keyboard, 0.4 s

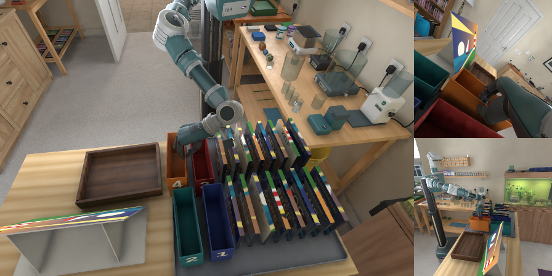R -67 603 444, -23 97 -3, -96 -23 -14, 0, tips 16 39 123, 24 51 125, 7 50 124, -10 41 57, -22 40 52. Base. Camera 757, 1 76 65, 100 -1 0

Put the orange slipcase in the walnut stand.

> a65 r23 w17 k1 q1 j1 thumb -1 0 0 ring 0 3 -1 little 0 1 -1
